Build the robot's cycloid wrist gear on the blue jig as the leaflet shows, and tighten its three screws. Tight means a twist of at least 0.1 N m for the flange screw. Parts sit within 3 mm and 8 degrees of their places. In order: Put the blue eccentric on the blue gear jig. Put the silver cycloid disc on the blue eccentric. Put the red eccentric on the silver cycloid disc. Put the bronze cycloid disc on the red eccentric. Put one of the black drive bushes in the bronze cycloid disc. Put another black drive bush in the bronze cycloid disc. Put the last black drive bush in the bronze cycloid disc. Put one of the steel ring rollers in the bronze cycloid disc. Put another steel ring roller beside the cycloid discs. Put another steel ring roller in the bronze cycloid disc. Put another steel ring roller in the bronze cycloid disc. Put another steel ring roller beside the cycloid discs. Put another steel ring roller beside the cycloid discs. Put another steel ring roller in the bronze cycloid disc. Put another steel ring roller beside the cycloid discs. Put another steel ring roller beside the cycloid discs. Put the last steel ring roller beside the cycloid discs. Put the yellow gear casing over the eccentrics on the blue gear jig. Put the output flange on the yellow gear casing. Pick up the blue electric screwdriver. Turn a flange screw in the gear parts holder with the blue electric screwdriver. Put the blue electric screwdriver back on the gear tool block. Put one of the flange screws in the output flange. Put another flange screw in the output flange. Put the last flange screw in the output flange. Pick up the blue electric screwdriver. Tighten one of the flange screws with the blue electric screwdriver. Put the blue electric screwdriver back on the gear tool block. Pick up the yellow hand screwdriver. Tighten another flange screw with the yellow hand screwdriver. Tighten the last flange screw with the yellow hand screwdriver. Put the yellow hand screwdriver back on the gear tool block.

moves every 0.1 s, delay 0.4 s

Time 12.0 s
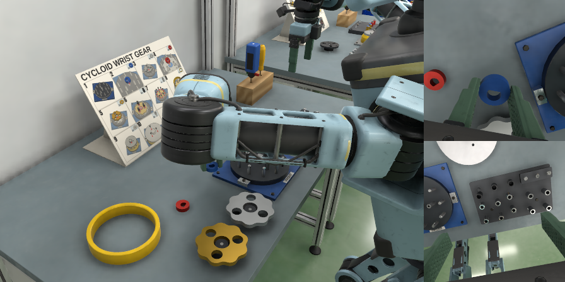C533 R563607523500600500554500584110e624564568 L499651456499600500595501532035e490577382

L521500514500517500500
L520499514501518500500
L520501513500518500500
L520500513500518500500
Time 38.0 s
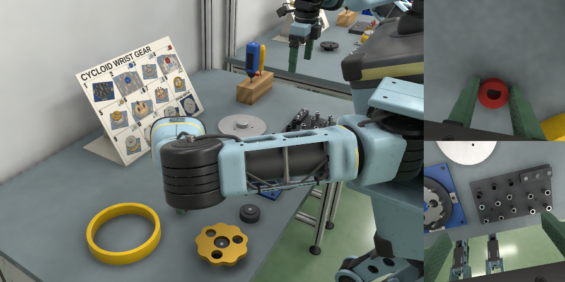C533 R563607523500600500554500584110e624564568 L479670435500600500462500408035e492587364

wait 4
L500491501
L500482501
L502472502500499500500
L505468504500497500500
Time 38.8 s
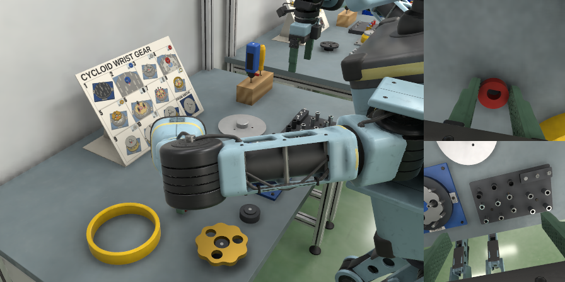C533 R563607523500600500554500584110e624564568 L479670435500600500462500408035e492587364

L512475511500491500500
L520486517500485500500
L524492520500482500500
L525494520500481500500e497494519
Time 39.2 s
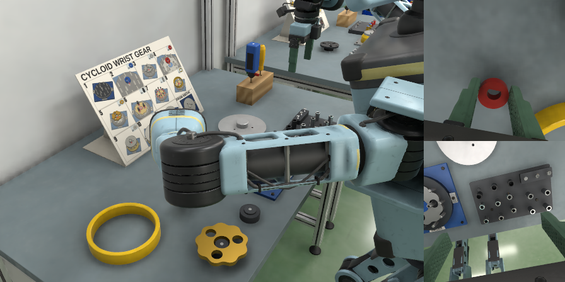C533 R563607523500600500554500584110e624564568 L480661436500600500463500407035e492583363

L525495519500481500500
L525495519500482500500
L525494519500482500500
L525495518500482500500
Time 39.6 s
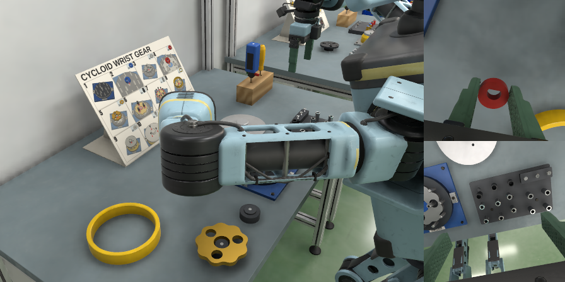C533 R563607523500600500554500584110e624564568 L488655443500600500485500401035e491580369

L525495518500482500500
L525495518500482499500
L524496519500482499500
L524497519501481500500e502495525
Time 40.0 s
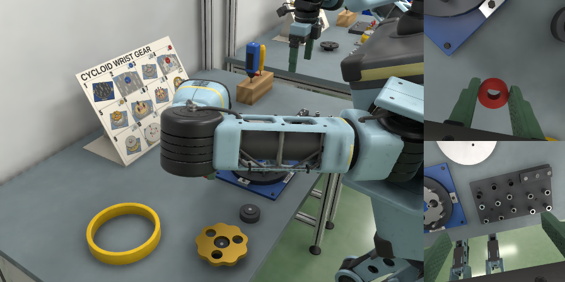C533 R563607523500600500554500584110e624565568 L499653451499600500512500401035e490579378

L524499518501481500500
L525500518500482500500
L525500519500482500500
L523499520500482500500
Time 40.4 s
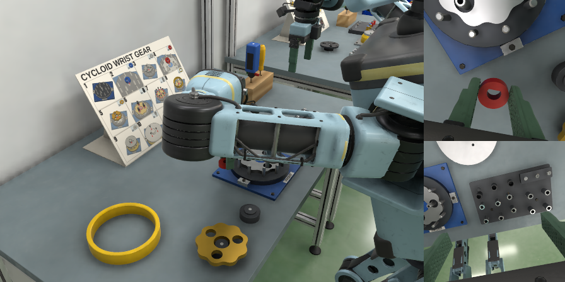C533 R563607523500600500554500584110e624565568 L510651459500600500539500408035e490578389

L523500519500482500500
L523501518500482500500
L523502517500483500500
L520504515501485500500
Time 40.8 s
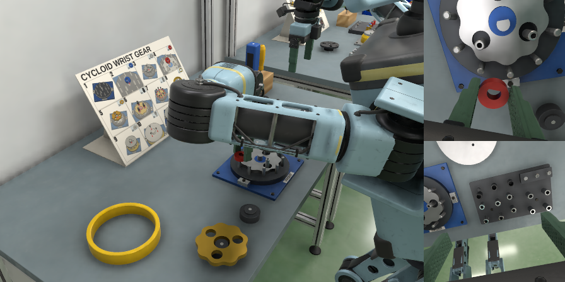C533 R563607523500600500554500584110e624565568 L520651468500600500563500422035e492578400

L512511509501491500500
L505516504500496500500
L501511501
hold
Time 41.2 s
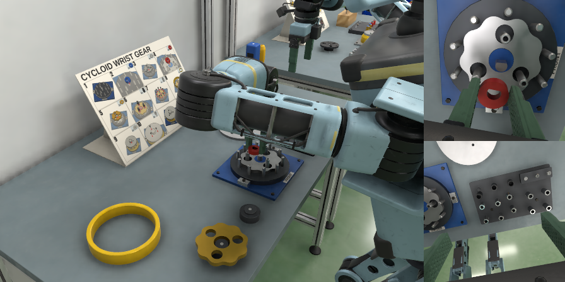C533 R563607523500600500554500584110e624565568 L530652476500600500581500441035e495579411

hold
hold
L500500500
L500501501
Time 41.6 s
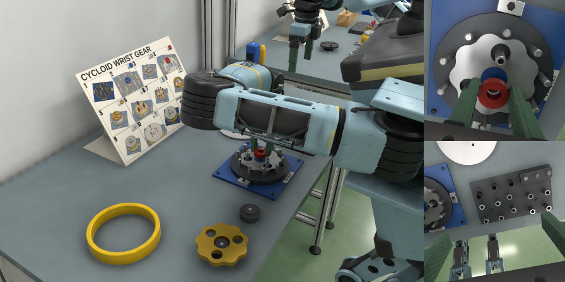C533 R563607523500600500554500584110e624565568 L532657477500600500584500446035e495582413

L500502501
L500502500
L500502499
L501502500
L501502500
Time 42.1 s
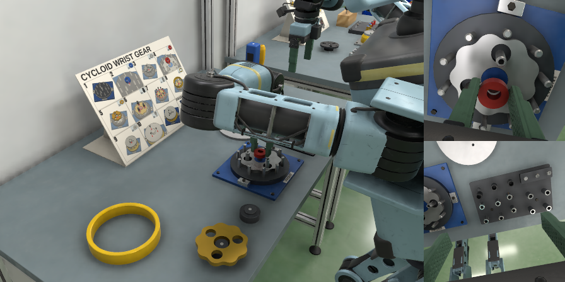C533 R563607523500600500554500584110e624565568 L532657478500600500584500446035e495582413

L501502500
L501502500
L501503500
L501503500
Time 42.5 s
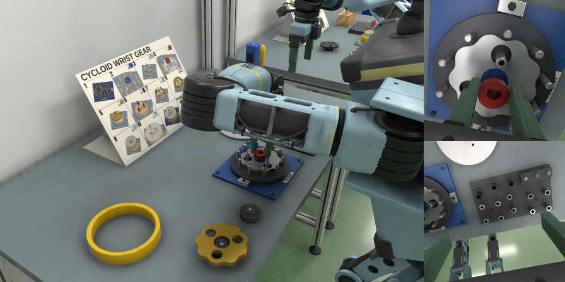C533 R563607523500600500554500584110e624565568 L532658478499600500584500446035e495583413

L501503500e501498501
L501503500
L501503500
L501504500
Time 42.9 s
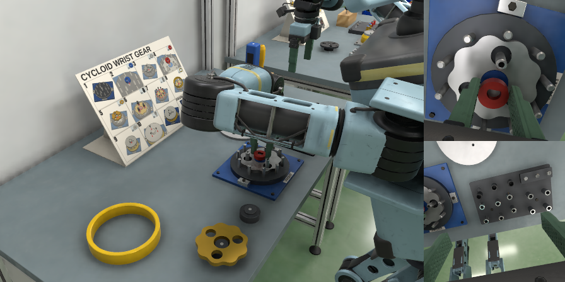C533 R563607523500600500554500584110e624565568 L532659478499600500584500446035e496583413

L501503500
L501503500
L500503500
L500503500
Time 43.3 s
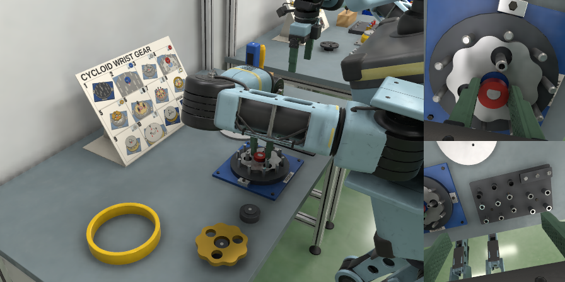C533 R563607523500600500554500584110e624564568 L532660478499600500584500446035e496583414

L500500500
hold
hold
hold
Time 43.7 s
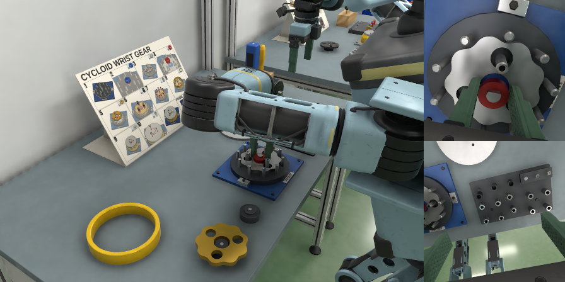C533 R563607523500600500554500584110e624564568 L532661478500600500584500446035e496584414

hold
hold
L501500500500500500516
hold
L500500500
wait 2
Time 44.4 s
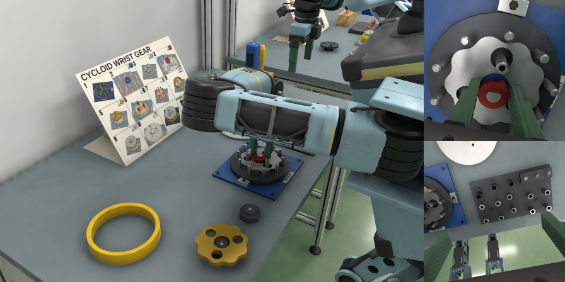C533 R563607523500600500554500584110e624564568 L532661478500600500584500446036e496584414

hold
L500498500
L500491500
L499484499
L496478493500499500500
L492477485500497500500
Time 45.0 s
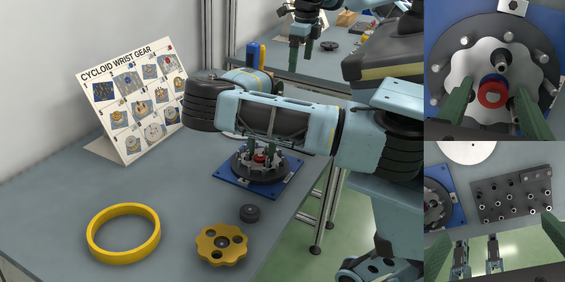C533 R563607523500600500554500584110e624564568 L533661478500600500584500446051e496583414

L486486473500495500500
L480497463500493500500
L479502458500492500500
L479501458499492500500e493496453
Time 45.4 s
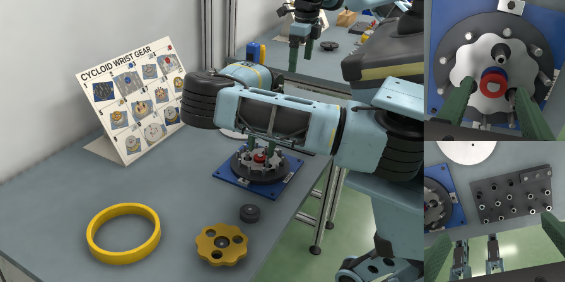C533 R563607523500600500554500584110e624564568 L531654476500600500585500447051e494579409

L479500458499493500500
L480499458500493500500
L479500457500492500500
L478499457499492500500
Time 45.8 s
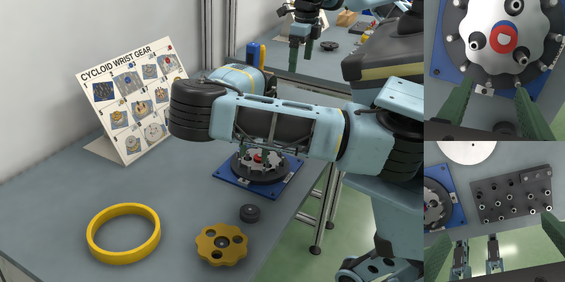C533 R563607523500600500554500584110e624564568 L524652460499600500590501456051e490578390

L478500457499492500500e509500449
L479501458500493500500
L478501458500493500500
L478500457499492500500
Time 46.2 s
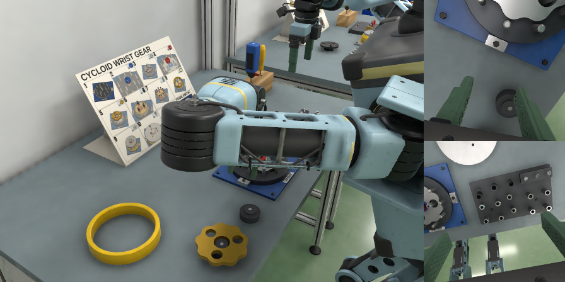C533 R563607523500600500554500584110e625564568 L514652441499600500594501467051e491578367

L479501457499492500500
L481503459500493500500
L482509464500495500500
L483514470499497500500
